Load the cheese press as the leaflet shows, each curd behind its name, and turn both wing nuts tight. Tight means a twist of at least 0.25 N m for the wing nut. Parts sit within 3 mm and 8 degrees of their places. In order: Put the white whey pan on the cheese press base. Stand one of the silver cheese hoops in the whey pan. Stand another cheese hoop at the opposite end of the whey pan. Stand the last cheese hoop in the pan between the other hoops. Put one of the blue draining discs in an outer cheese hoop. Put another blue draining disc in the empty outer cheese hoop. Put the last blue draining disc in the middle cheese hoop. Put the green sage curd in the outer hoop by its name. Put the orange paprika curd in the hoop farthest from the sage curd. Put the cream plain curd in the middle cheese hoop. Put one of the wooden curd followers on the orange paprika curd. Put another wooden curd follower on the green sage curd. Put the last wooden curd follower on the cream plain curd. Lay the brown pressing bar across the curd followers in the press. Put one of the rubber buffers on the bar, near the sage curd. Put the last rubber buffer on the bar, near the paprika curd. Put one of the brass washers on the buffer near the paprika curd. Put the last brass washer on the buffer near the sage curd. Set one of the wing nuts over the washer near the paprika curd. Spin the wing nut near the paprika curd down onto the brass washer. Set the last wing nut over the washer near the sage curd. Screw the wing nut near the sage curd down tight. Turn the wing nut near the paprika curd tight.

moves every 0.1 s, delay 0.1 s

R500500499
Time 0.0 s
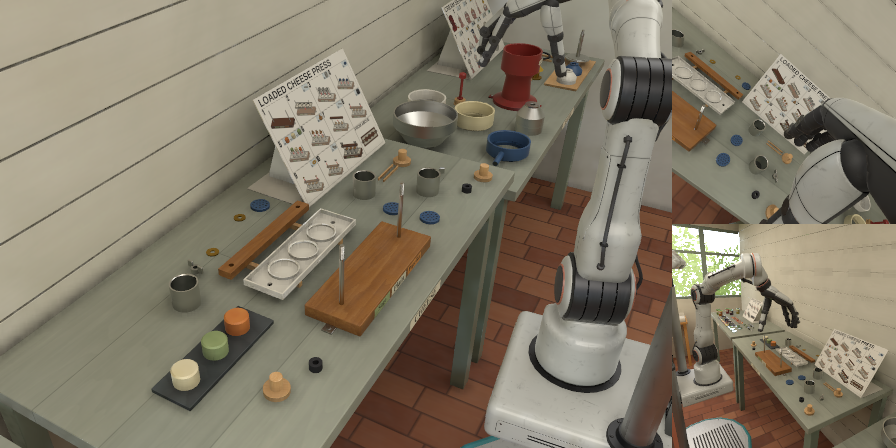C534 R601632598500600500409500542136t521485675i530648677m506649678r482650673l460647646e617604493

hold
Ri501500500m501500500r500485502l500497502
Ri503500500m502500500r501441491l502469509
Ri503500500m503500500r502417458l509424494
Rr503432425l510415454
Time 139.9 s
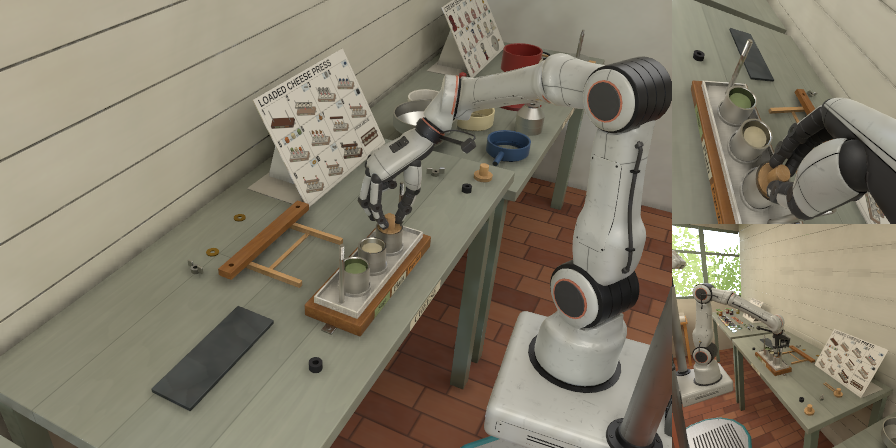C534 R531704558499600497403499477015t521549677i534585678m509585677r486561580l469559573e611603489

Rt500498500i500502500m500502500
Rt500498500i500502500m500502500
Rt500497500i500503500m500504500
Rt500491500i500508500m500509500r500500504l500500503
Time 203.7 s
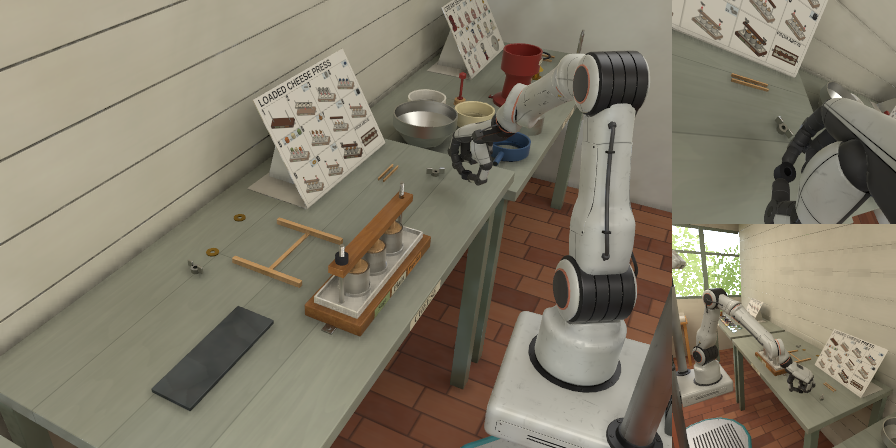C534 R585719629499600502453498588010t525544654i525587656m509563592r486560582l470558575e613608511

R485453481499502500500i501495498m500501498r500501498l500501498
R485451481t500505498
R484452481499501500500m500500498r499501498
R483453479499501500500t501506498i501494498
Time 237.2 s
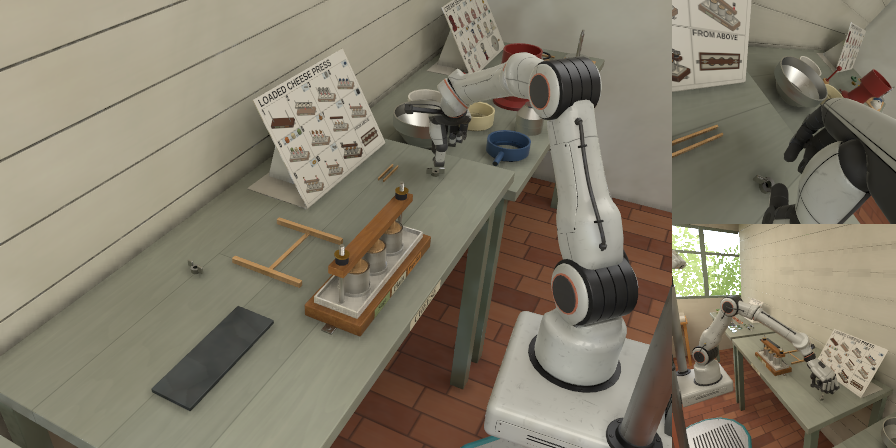C534 R569721654500600502506498600020t524538655i524595657m509562605r486557594l470556585e601617528

hold
R502506498
R504512497
R504513497
R502510498
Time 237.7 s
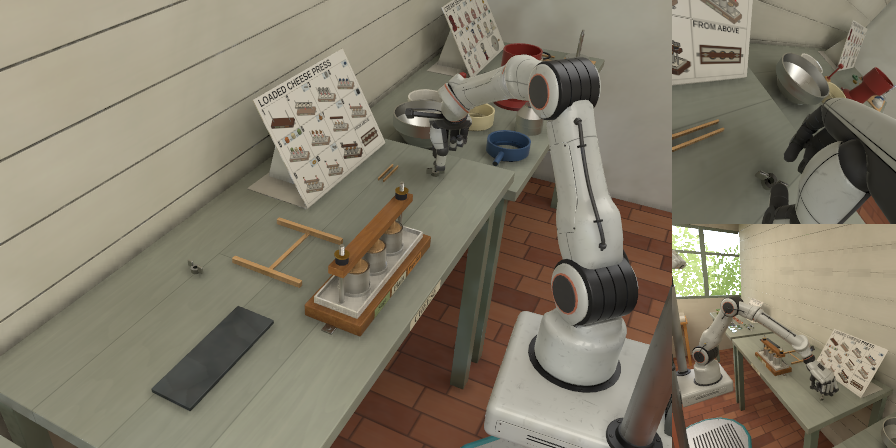C534 R570725654500600502506498600020t524538655i524595657m509562605r486557594l470556585e600618529

R501513499
R500518499
R500517499
R500511498
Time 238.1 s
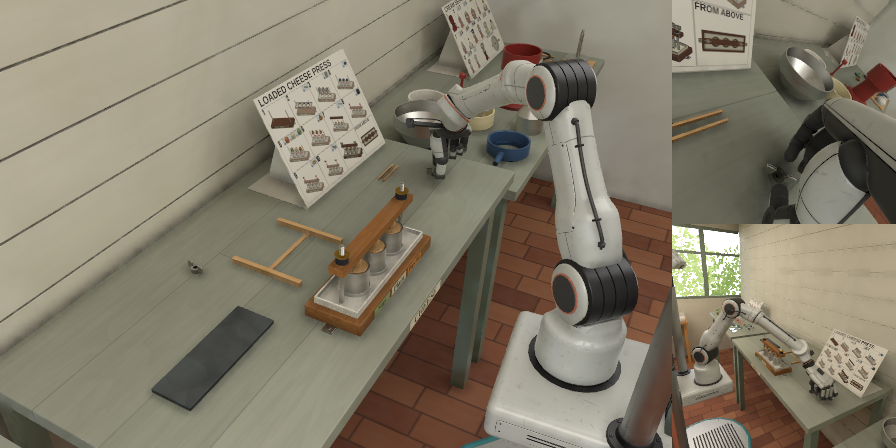C534 R571731654500600501506499600020t524538655i524595657m509562605r486557594l470556585e600619531

R500504499
hold
hold
Rt500503500i500497500
Rt500505500i500495500
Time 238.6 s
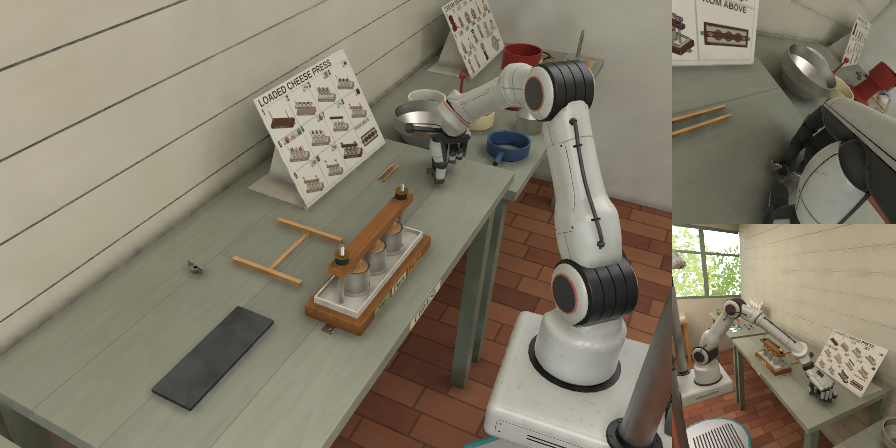C534 R571733654500600502506498600019t524538655i524595657m509562605r486557594l470556585e600620532

Ri501495500
Rt500503500i501495500
Rt500502500i501495500
Rt500502500i500495500
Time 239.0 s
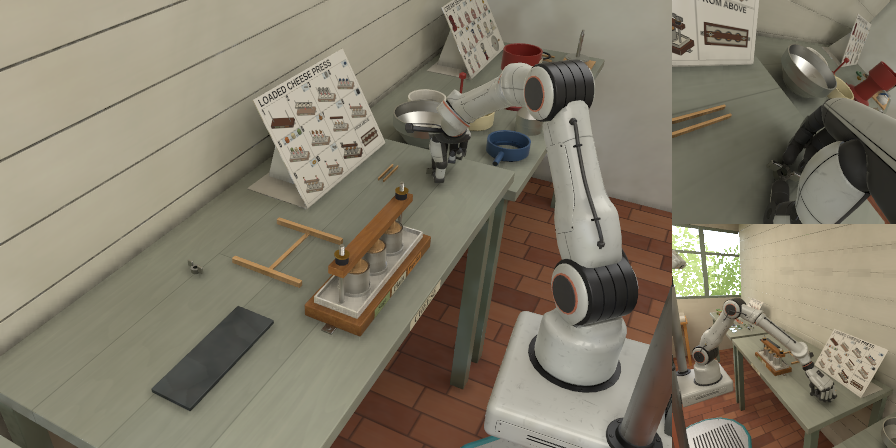C534 R571733654500600502506498600011t524543655i525589657m509562605r486557594l470556585e600620532

Rt500502500i500495500
Rt500503500i500495500
Rt500504500i500499500
Rt500501499i500498499r500500499
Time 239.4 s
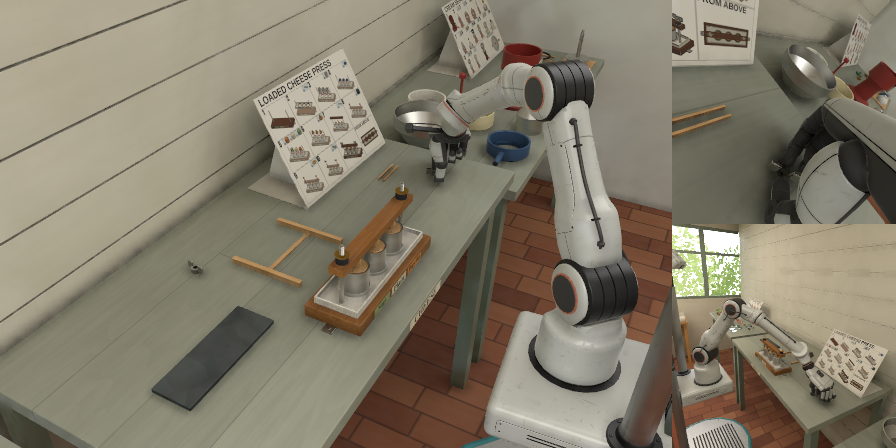C534 R571733654500600502506498600007t524545655i525585657m509562605r486557594l470556585e600620532

Rt501504497i501495497m500500496r500500496l500500497
Rt501506496i501492496l501500496
Ri501493497m500500495r500500496l501501496
Rt500507498i501493498m500500495r500500496l501501496
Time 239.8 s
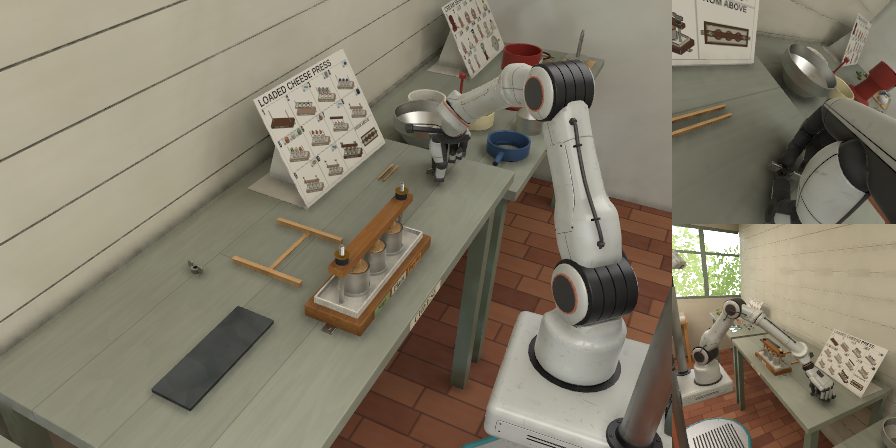C534 R571734654500600502506498600005t525546654i525584656m509562601r486557590l470556581e600620532

Rr500500496
Rt501507498i501493497m500500496r500501496l500501497
Rm500500496r499501496l500501497
hold
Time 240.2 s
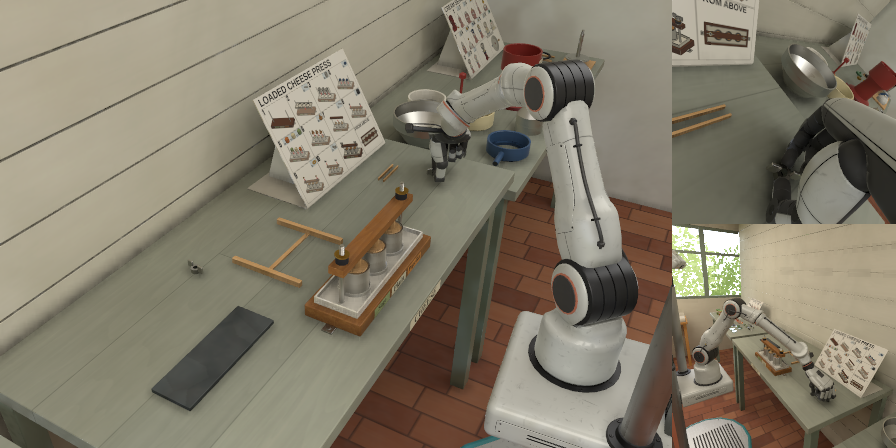C534 R571733654500600502506498600005t524546654i525583657m509562596r486557586l470557578e600620532

Rm500500496r499501496l500501497
hold
R500497498m500501497r500502498l500501497
R500486498
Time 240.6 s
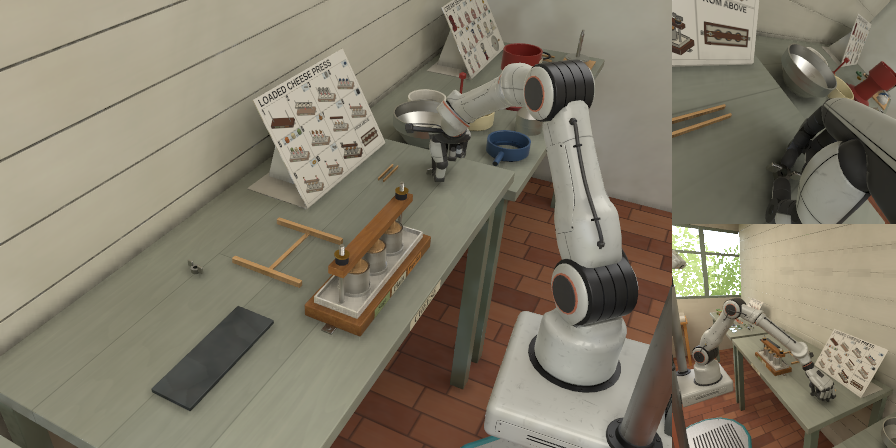C534 R571733654500600502506498600005t524546654i525583656m509562591r486558581l469558574e600620532

R499474496m500502498r500502499
R496462489
R493457481500499500500
R491455477500498500500
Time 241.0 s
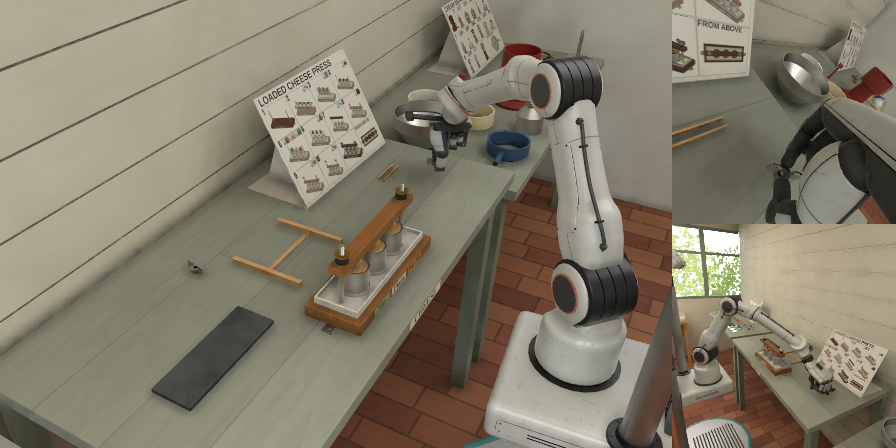C534 R569722651500600502506498600006t524546654i525583656m509564589r486560580l469559572e601616527

R491454475
R491454475499498500500
R491454475
R491456475498498499500
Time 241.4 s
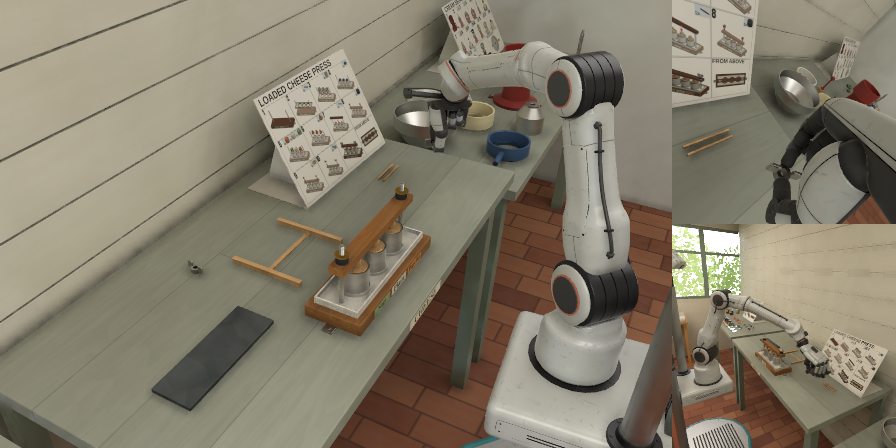C534 R565702641500600503504497600006t524546654i525583656m509564589r486560580l469559572e603610514

R490457473498498499500
R488460468499497500500
R486466463499497500500
R484475458499497500500
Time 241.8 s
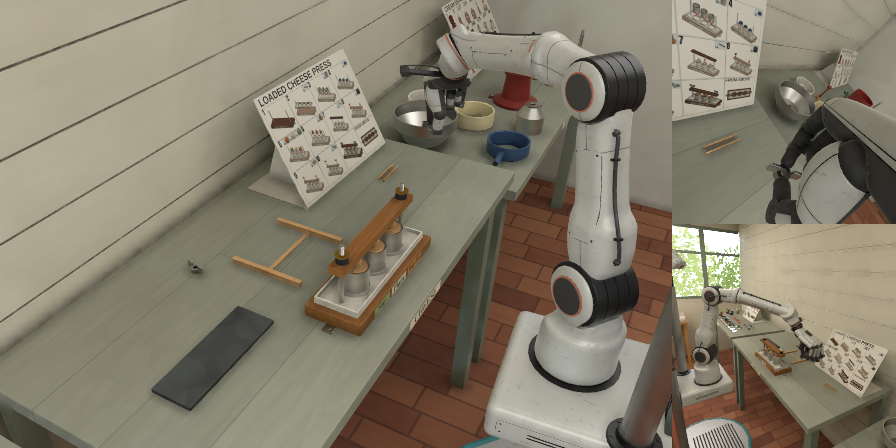C534 R561686631500600503501497600006t524546654i525583656m509564589r486560580l469559572e607605502

R483484455
R483493452498498500500
R482498451498497500500
R481502451498497500500
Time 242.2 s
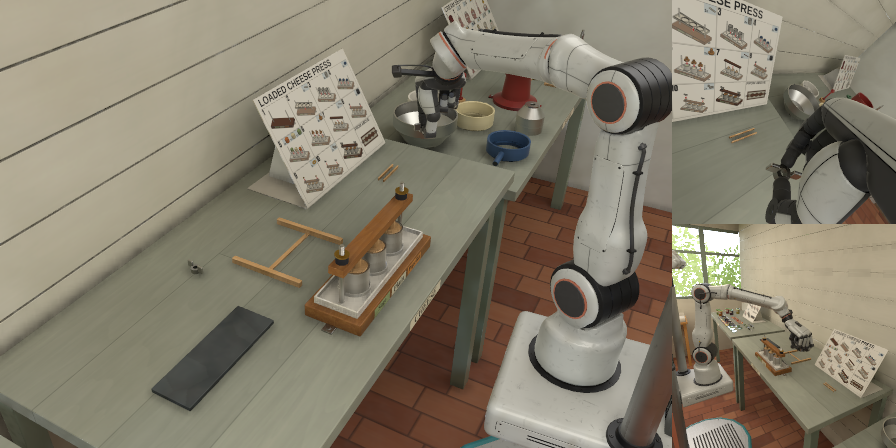C534 R553679609500600503497497600006t524546654i525583656m509564589r486560580l469559572e612603488

R482505451498497500500
R482507451499497500500
R482509453499497500500
R482511454498497500500
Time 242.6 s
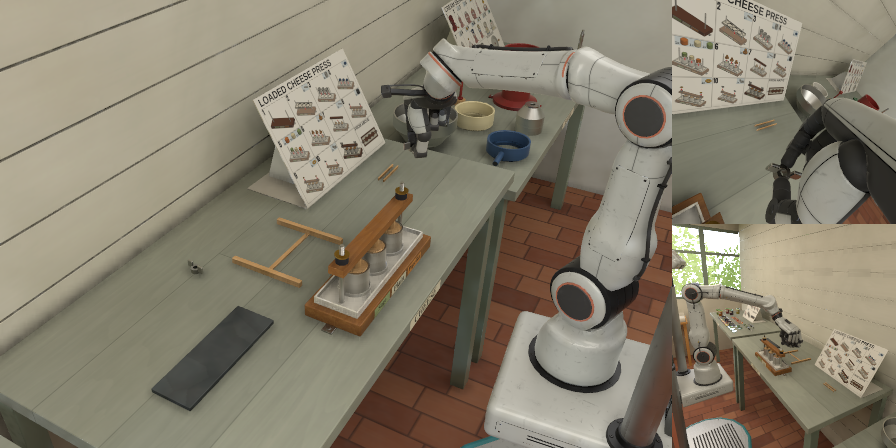C534 R545681589500600504493496600006t524546654i525583656m509564589r486560580l469559572e619603477

R484511457
R488509465498498500500
R491508474
R495505486
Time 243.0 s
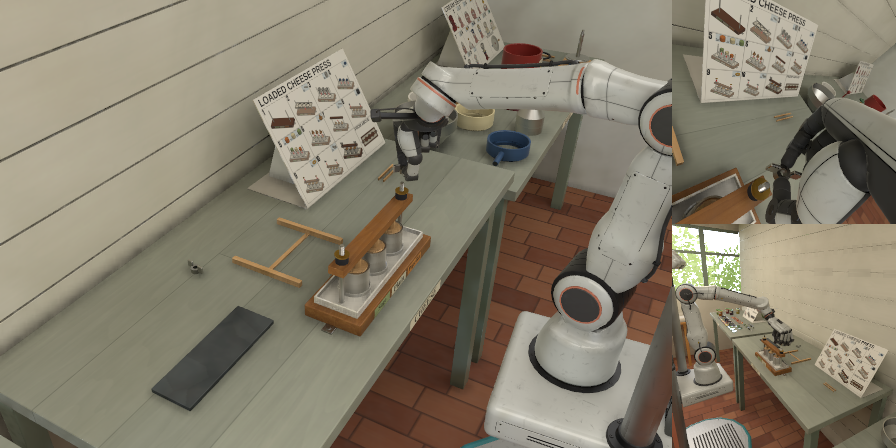C534 R538685572500600503490497599006t524546654i525583656m509564589r486560580l469559572e626604473

hold
hold
hold
hold
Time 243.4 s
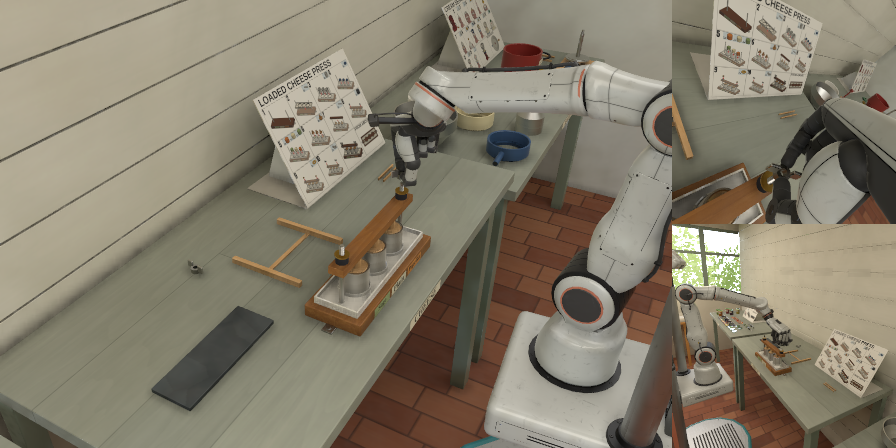C534 R538686570500600502490498599006t524546654i525583656m509564589r486560580l469559572e627604473

hold
R500500500
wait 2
R500501501
R501502501499500500500t503507497i501494497r500501499
R502504501
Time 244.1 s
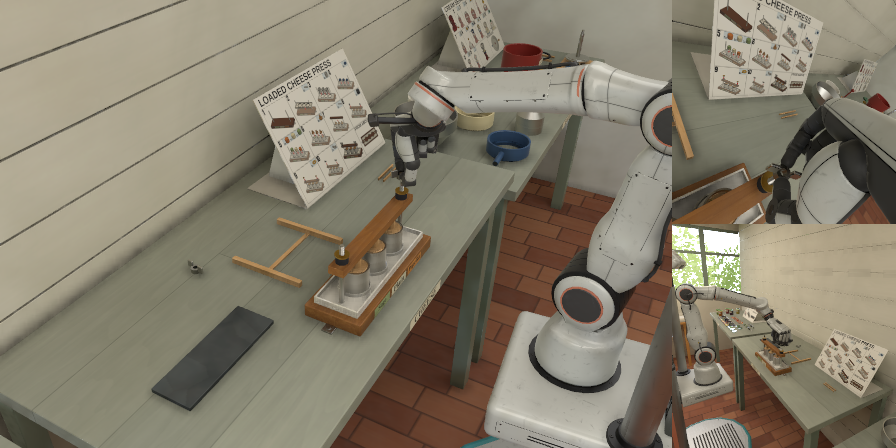C534 R537686570500600502490498599006t524546654i525583656m509564589r486560580l469559572e626604474

R502504501499500500500
R501505501498500500500
R501504501
R501504501
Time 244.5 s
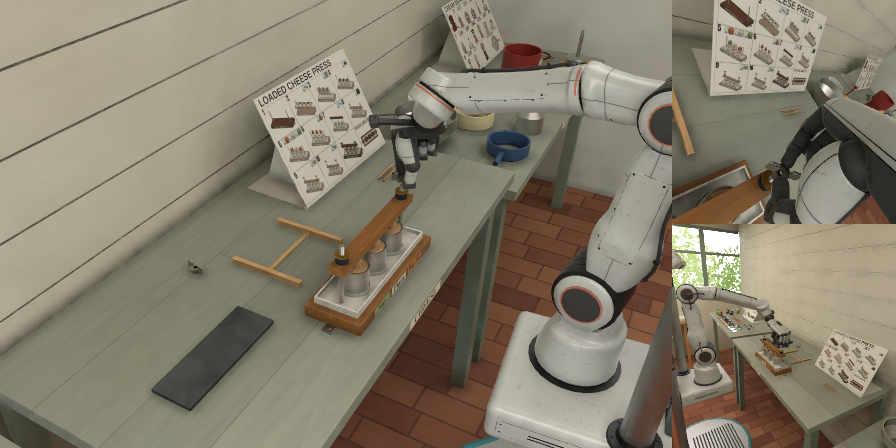C534 R538688570500600499490501599006t526546654i525583656m509564589r486561579l469559572e625604474

R501504500
R501505500
R500505500
R500505500
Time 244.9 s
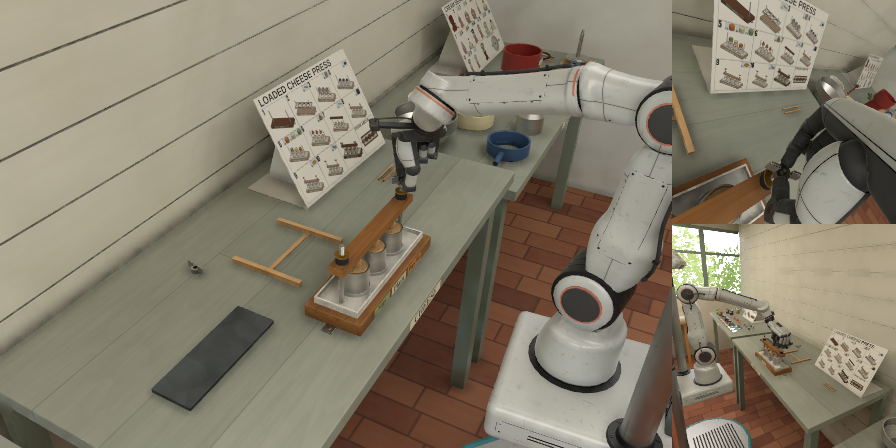C534 R538690570500600499490501599006t526546654i525583656m509564589r486561579l469559572e625604474

R500505500
R500505500
R500505500
R500504500
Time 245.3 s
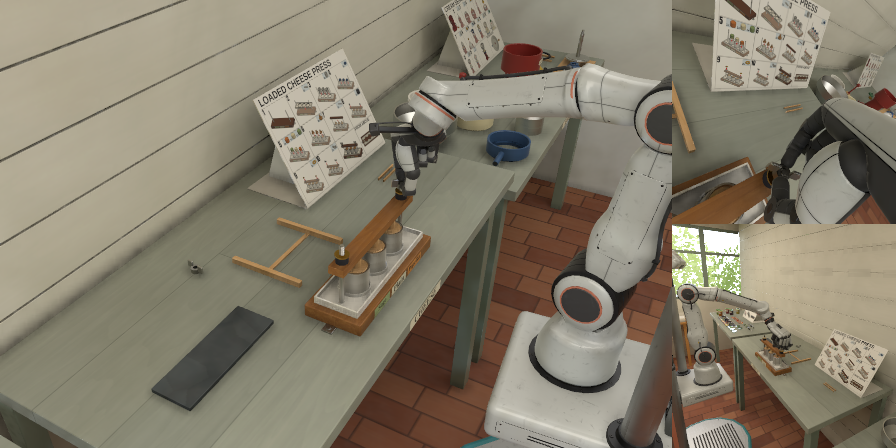C534 R538693570500600499490501599006t526546654i526583656m509564589r486561579l469559572e625604475

Rt500507498
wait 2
Rt501504499i501497499
R500500500t501500500i500499500
R500496500t501499500i500501500
R499493500t500498500i499502500
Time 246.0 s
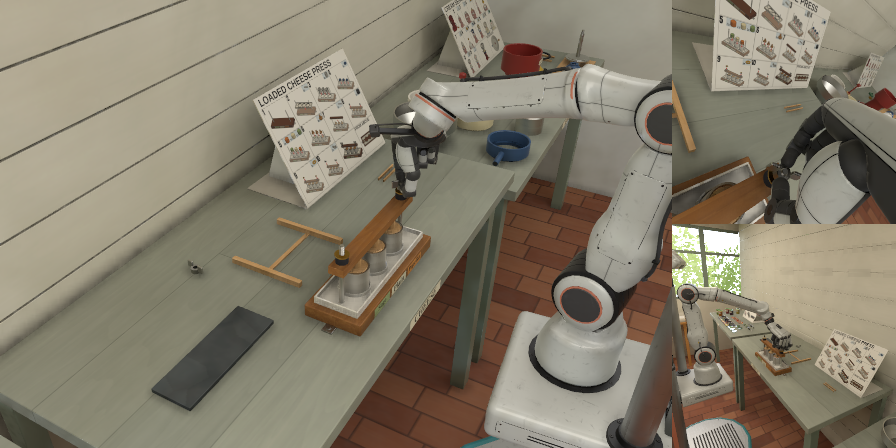C534 R538693570500600499490501599008t525545654i526584656m509564589r486561579l469559572e625604475

R499489500t500498499i500502499
R499487499t500497500i500503500m500500501r500500501l500500501
R499488499t499492501i499510500m500499507r500499502l500499502
R498490499t498488503i498515500m500499508r500497509l501497507
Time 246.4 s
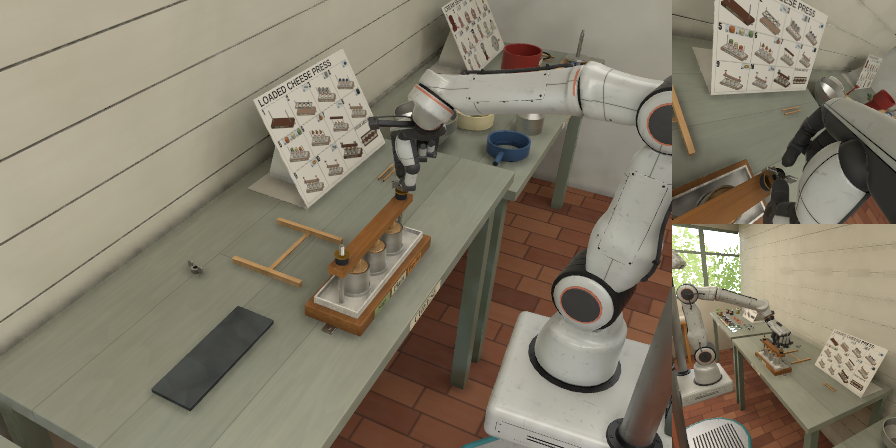C534 R538688570500600499490501599012t525542654i525587656m509564589r486561580l469559572e625604474

R497494496t495485512i496517510m500500508r500498506l501498505
R497498493t496486518i497517520m500500508r500496506l501498507
R500500491t501488517i498514519m500499507r500498505l501499505
R504500489t501493510i500507510m500499506r500498504l501499505
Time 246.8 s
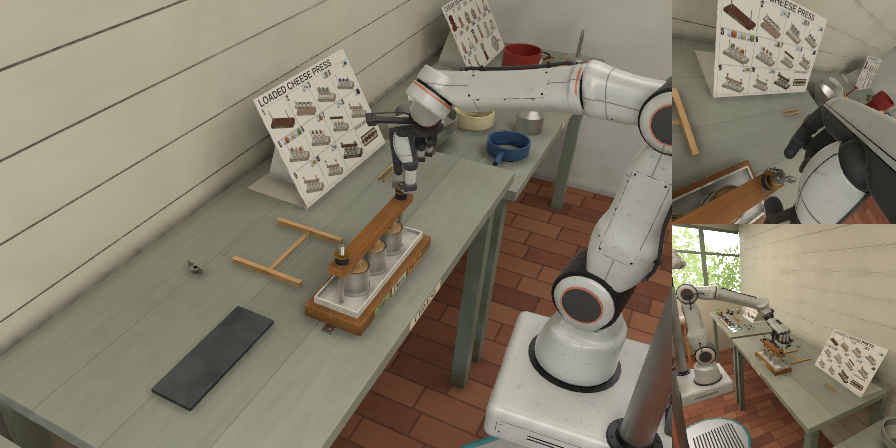C534 R536686568500600499490501599039t521526667i521607668m509563599r486558587l469556579e626604474

R509499489i500502503m500499503r500500503
R512499490t501499501r500501502l500500502
R515500488
R515500486t499499500r500501502
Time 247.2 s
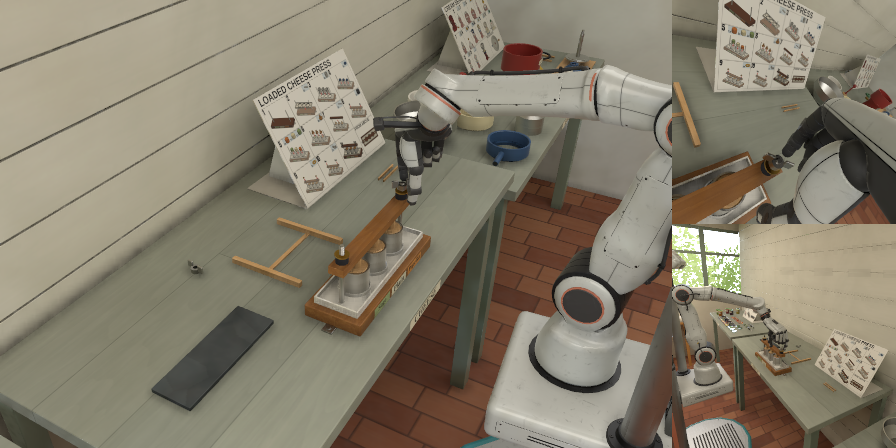C534 R540686563500600500490500599049t523519677i521615678m509562605r486556593l470555584e630605471

R510500483
R504500480
R495500480
R488500484i501496500
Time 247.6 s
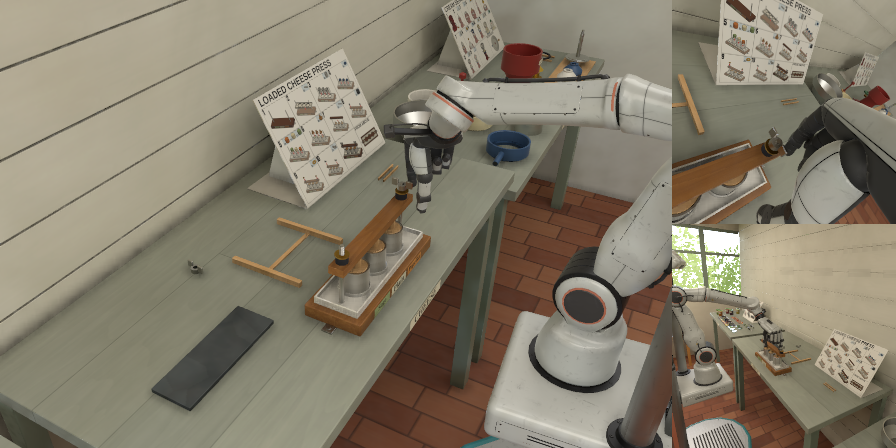C534 R544686556500600500490500599051t522518677i521618678m509562605r486557594l470555585e638607467

R481501491i501495500
R479501499
R480500507i502496500
R484500514
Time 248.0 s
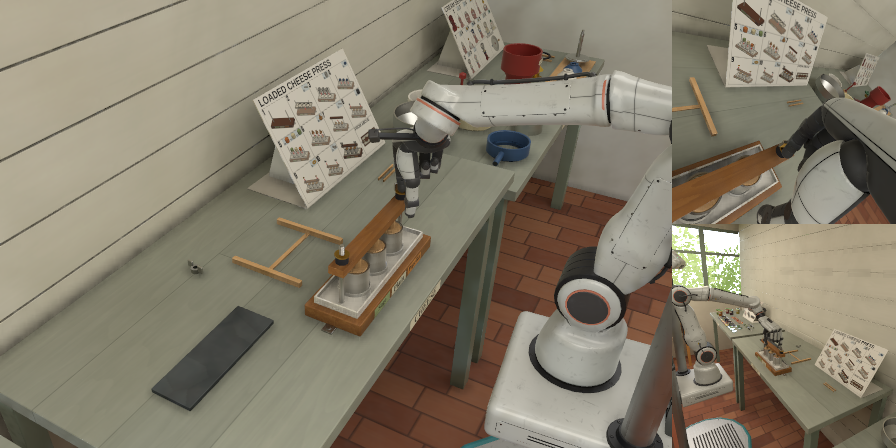C534 R536686553500600500491500600048t522518677i521612678m509562605r486557594l470555585e635606472

R492500520500499500500i502502500
R500501522i501504500
R509500519i500505500
R516500514i499506500
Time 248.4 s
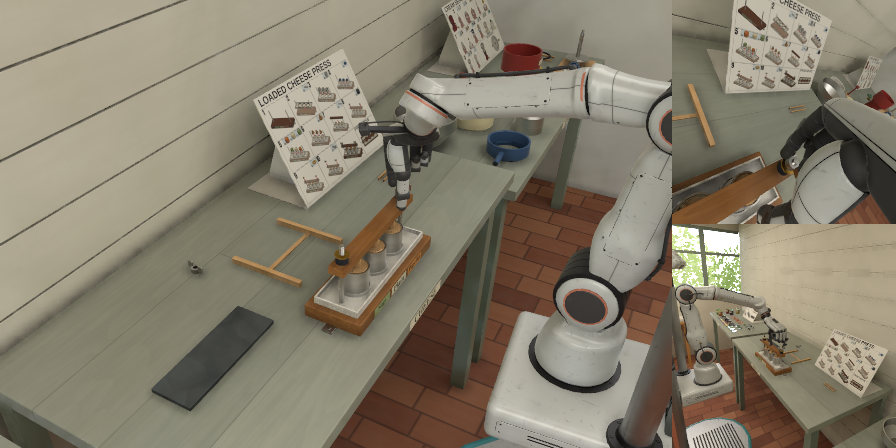C534 R534687561501600499490501599047t522518677i523611678m509562605r486557594l470555585e628604474

R520499506i499506500
R522499499i498505500
R519500490
R514500484
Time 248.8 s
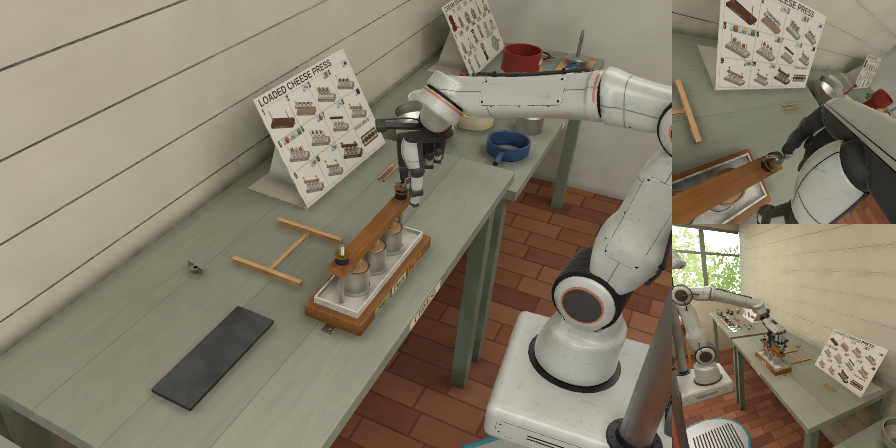C534 R542687562500600499489501599051t522518677i522618678m509562605r486557594l470555585e632605470

R505500480
R497500480i499497500
R489500483i500495500
R483500488i500494500
